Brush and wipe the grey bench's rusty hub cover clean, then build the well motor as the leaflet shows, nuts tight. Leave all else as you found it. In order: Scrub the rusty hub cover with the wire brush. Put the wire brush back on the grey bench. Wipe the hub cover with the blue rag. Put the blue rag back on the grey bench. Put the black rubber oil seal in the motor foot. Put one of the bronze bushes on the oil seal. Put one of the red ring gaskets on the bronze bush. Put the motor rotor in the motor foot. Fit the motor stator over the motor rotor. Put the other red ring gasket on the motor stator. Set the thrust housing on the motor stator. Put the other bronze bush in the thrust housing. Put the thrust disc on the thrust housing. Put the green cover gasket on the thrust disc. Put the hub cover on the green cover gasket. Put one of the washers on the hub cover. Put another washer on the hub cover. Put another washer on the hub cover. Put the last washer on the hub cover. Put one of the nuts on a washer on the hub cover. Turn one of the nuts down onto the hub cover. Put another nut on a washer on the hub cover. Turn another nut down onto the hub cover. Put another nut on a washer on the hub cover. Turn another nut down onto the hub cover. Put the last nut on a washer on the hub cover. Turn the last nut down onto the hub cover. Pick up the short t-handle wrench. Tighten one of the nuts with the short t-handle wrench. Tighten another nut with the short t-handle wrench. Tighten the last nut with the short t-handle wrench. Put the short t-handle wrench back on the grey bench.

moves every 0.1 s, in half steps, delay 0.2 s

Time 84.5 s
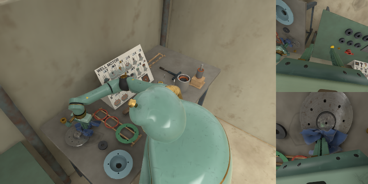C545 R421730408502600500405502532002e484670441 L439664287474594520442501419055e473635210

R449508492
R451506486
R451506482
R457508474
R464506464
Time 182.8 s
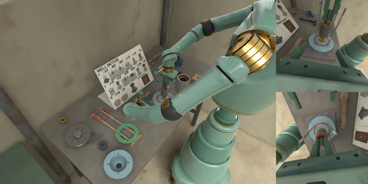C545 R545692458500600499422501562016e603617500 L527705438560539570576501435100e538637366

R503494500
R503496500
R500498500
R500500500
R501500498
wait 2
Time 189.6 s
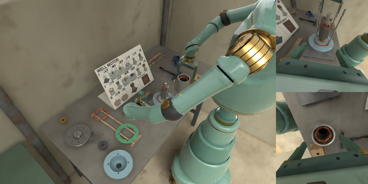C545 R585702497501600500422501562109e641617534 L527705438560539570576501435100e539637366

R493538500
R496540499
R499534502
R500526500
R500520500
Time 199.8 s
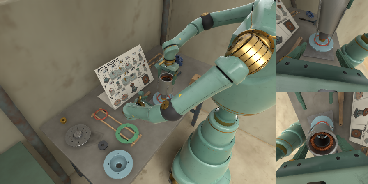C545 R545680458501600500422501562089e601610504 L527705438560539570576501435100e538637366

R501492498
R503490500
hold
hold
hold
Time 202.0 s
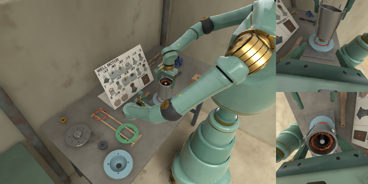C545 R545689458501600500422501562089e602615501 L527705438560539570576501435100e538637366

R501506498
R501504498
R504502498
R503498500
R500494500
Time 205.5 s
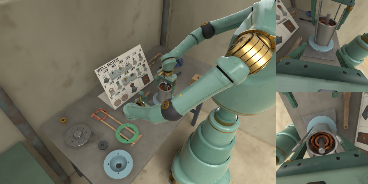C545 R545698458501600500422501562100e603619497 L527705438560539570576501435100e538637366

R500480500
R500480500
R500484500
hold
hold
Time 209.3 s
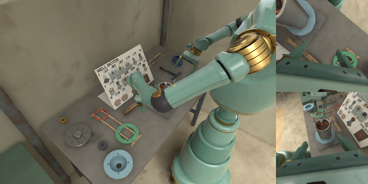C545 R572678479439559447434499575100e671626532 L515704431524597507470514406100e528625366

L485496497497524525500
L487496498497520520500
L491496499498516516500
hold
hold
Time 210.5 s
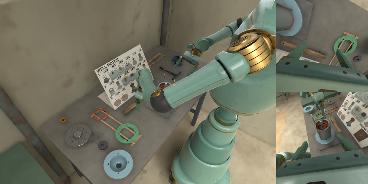C545 R572678479439558447434499575100e671626531 L511703430502600500447501415100e527624365

R506498505 B500504499
R507500508 B501506498
R507500508 B501507498
R506500509 B501508498
R510500510500498500500 B500509497
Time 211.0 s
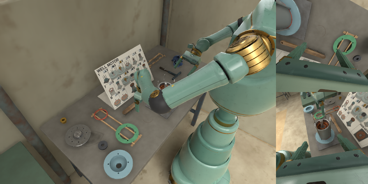C545 R572678479439558446434499575100e671625530 L509703429502600500447501415100e525624364

R512500511 B500509497
R512498511 B501510497
R512498514 B501511496
R511500515500498500500 B501512496
R512500514 B501513496
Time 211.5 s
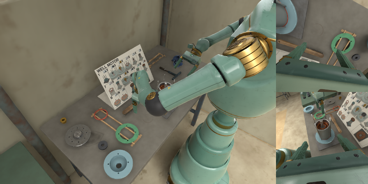C545 R572678479439558447434499575100e672623527 L506703427502600500446501416100e521624361

R515500516500498500500 B501514496
R514500518500498500500 B501515495
R516498519500498500500 B501515495
R516498519500498500500 B501515495
R517500517500498500500 B501516495
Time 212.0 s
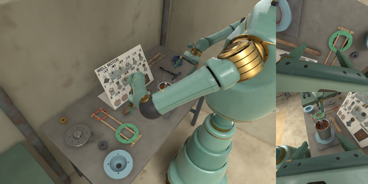C545 R572678479439558447434499575100e672621521 L501703423502600500444501417100e515624357

R519500519500498500500 B501517495
R516500519500498500500 B501517495
R516500522500498500500 B501517495
R518500523500498500500 B501517494
R521500523500496500500 B502518494
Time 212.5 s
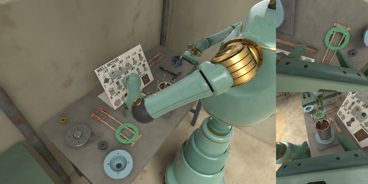C545 R572678479439558447434499575100e672619514 L496703419502600500443501418100e509624353

R520498520 B502518494
R516498522500498500500 B501518494
R516500522500498500500 B501518494
R519500521 B501518495
R519500521500498500500 B501518495
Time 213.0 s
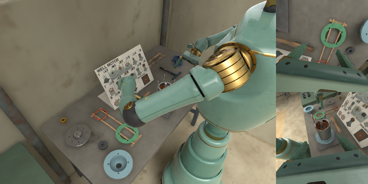C545 R572678479439558446434499575100e671617506 L489703415502600500441501419100e501624349

R519500521 B501518494
R517500520500498500500 B502518494
R517498520500496500500 B502517495
R517500520 B501517495
R517500520 B501516495
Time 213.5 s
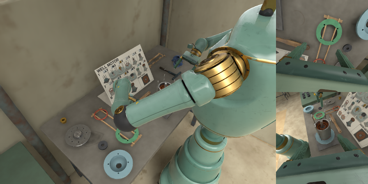C545 R571678479439558446434499575100e669615499 L483703411502600500440501420100e493624344

R517500517500498500500 B501516495
R516498519 B501515495
R514500518500498500500 B501515495
R515500516 B501514496
R514500515500498500500 B501513496
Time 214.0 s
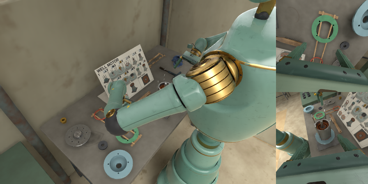C545 R571678479439558447434499575100e667613492 L478703408502600500438501421100e487624341

R514500515500498500500 B501512496
R512498514 B501512496
R511500513 B501511496
R509500511500498500500 B501510497
R511500513 B500509497
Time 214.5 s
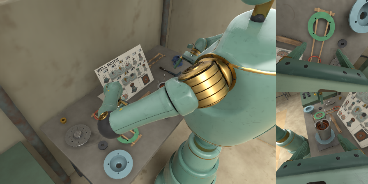C545 R571678478439558447434499575100e665612487 L473703405502600500437501422100e481624338

R509498511 B500509497
R509498509 B500508498
R507500508 B501506498
R505500506 B501505498
R506500505500498500500 B500504499
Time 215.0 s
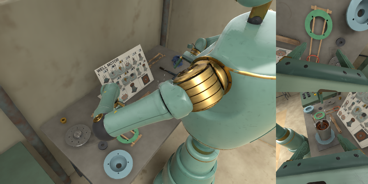C545 R571678478439558447434499575100e663612483 L471703403502600500436501423100e478624336

R503500502 B500503499
hold
hold
R502500501
hold
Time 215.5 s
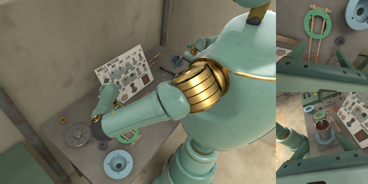C545 R571678478439558446434499575100e662612482 L470703403502600500436501423100e477624336

hold
hold
hold
hold
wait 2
Re502502501 Le497502498
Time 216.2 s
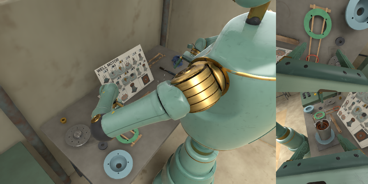C545 R571678479439558446434499575100e662612482 L470703403502600500436501423100e477624336

R500498500 L500498500
Re506506502 Le495508496
Re506506502 Le494512495
Re508508503 Le492514494
Re508508503 Le492512494
Re508510503 L500498500e492514494
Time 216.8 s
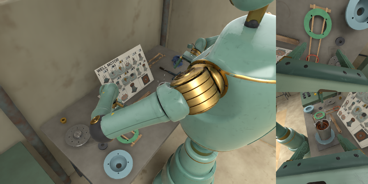C545 R571678479439558446434499575100e664613483 L470703403502600500436501423100e475626335

R501498498e509512504 Le490516493
Re509512504 Le489518495
Re509514504 Le488520493
Re509514504 L500498500e488520493
R500498500e509516504 Le486522495
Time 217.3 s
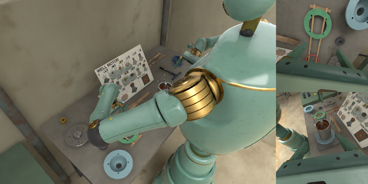C545 R572678478439558446434499575100e666616484 L470703403502600500436501423100e473630333

Re509516504 Le486522495
Re509518504 Le486524495
Re509516504 L500498500e486524495
Re508518503 Le485524497
Re508518503 Le485524497
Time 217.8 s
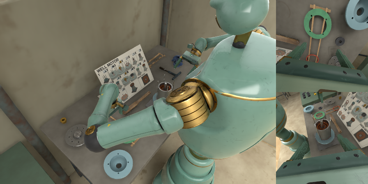C545 R571678479439558446434499575100e668620485 L470703403501600500436501423100e469637332

Re508518503 Le487524498
Re506518502 Le487524498
Re506518502 Le486522499
Re506518502 Le486522499
Re506518502 Le486522499
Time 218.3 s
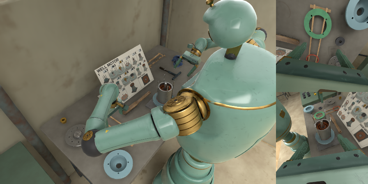C545 R572678479439558446434499575100e670625486 L470703403501600500436501423100e466643331

Re504518501 Le487524501
Re504516501 Le487522501
Re504516501 Le486520502
Re506516499 Le486522502
Re504518498 Le486522502
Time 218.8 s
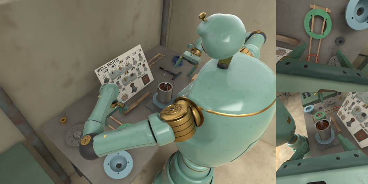C545 R572678479439558446434499575100e672629486 L470703403502600500436501423100e462648331

Re504516498 Le486522502
Re503516500 Le486522502
R500500497e501518498 Le486522505
Re502518497 Le486520505
Re502516497 Le488518503
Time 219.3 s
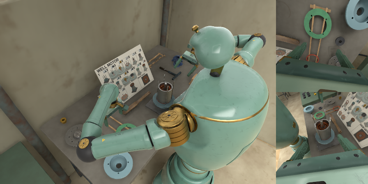C545 R572678479439558447434499575100e673633485 L470703403502600500436501423100e459654332

Re501512498 L501502498e490514503
R500500500e501510498 Le492512504
R500502500e500510497 Le492512504
Re501510498
Re501508498 Le495508504
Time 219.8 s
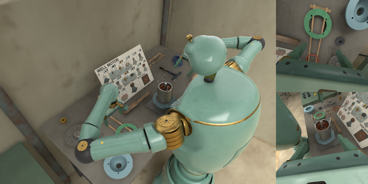C545 R571678478439558446434499575100e673636485 L470703403502600500436501423100e456658333

L500500500
hold
Re500502500 Le499504502
hold
hold
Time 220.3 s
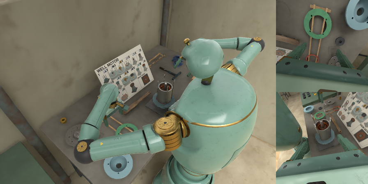C545 R571678479439558446434499575100e673637484 L470703403502600500436501423100e455659333

hold
hold
L489508512
L477518528500500500505
L461530546
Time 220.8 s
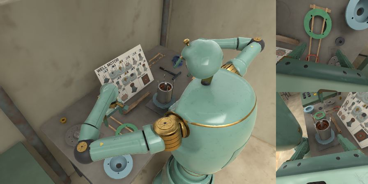C545 R571678479439558446434499575100e673638484 L470703403502600500436501423100e455660334

L450536558
L446538564
L445538566
L445540566
L446540564
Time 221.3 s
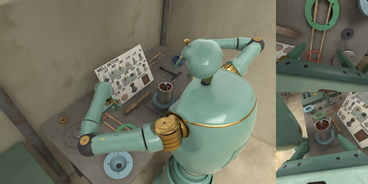C545 R571678479439558446434499575100e673638484 L458712417502600499436501423105e456666347

L448538564
L451538561
L460540548
L470538530
L481534516
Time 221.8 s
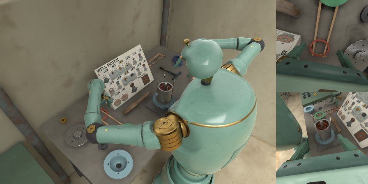C545 R571678479439558446434499575100e673638484 L445722433503600499436501423105e460672364

L489530509
L495522504
L499512502
hold
hold
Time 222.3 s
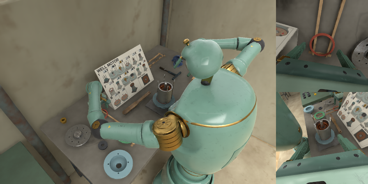C545 R571678479439558446434499575100e673638484 L441730437502600499436501423105e462675368

hold
L500504500
L501510498500500500503
L501516498
L500520497500500500497
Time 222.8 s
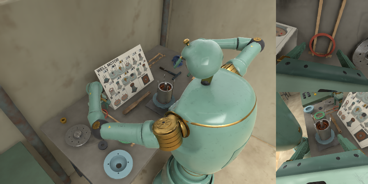C545 R571678479439558446434499575100e673638484 L441731437502600500436501423108e462675368

L501518498
L503512500500500500497
L501504498
hold
L501498498500500500497
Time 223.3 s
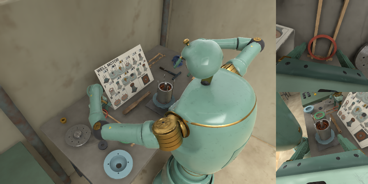C545 R571678479439558446434499575100e673638484 L441735437502600499436501423102e463677368

hold
L500500500500500500497
hold
L500500500500500500497
L501498498
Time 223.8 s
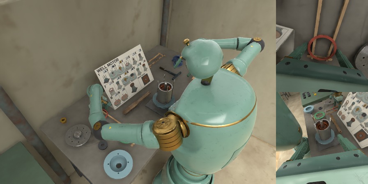C545 R571678479439558446434499575100e673638484 L441735437502600499436501423096e463677368

L501498498502500501497
hold
L500500500500500500500
L500500500500500500497
hold
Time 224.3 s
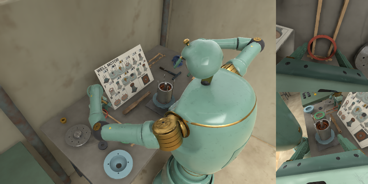C545 R571678479439558446434499575100e673638484 L441735436502600500436501423092e463677368

hold
L501492498
L501484498
L498474499
L498470499
L501468498
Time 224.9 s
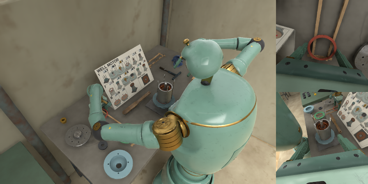C545 R571678479439558446434499575100e673638484 L441733436501600500436501423091e462676367

L504468498
L504470498
L504472495
L504480495
L502486497
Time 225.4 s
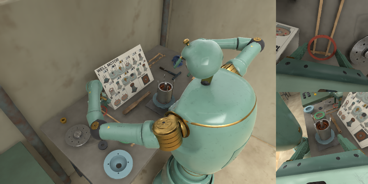C545 R571678479439558446434499575100e673638484 L442725436501600500436501423091e460672366

L503492500
hold
hold
hold
L518486493
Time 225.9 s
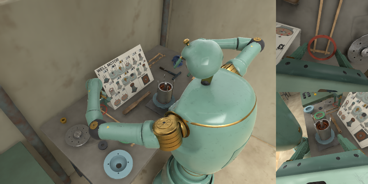C545 R571678479439558446434499575100e673638484 L442723436501600500436501423091e460671366

L536470484
L556454474
L571444470e485478467
L581438467e485470469
L584436467e488462476
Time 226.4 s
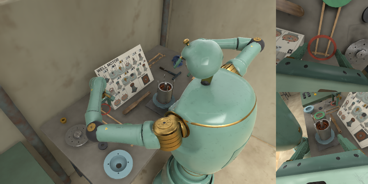C545 R571678479439558446434499575100e673638484 L453714431501600501436501423091e457668359

L582436468
L582438473
L584442490
L587446509
L590448523
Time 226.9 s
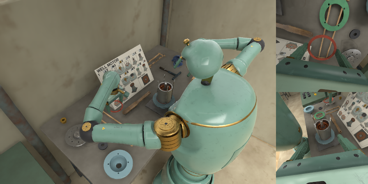C545 R571678478439558446434499575100e673638484 L474699425501600501436501423091e455657356

L590448529e512454565
L592448530e518454570
L592448530e524450569
L589448530e529448568
L590450529e535448568
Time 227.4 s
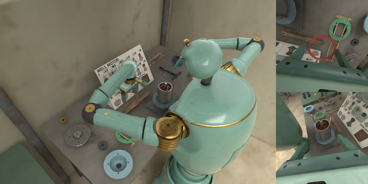C545 R571678479439558446434499575100e673638484 L497685432501600500436501423091e458644373

L590452529e541450567
L591454532e548450567
L591462539e555460570
L589474548e563468570
L587486554e567484571
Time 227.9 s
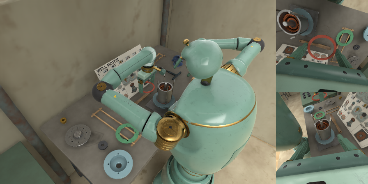C545 R571678479439558446434499575100e673638484 L520674441501600500436500423091e470631391

L585498557
L579504558501500498500
L573508556
L554514544e552516540
L532518531e531522525
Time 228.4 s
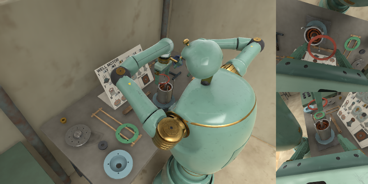C545 R571678479439558446434499575100e673638484 L542673455501600499436500423091e489628408

L514516515e512520514
L504512505
L499506502
hold
hold
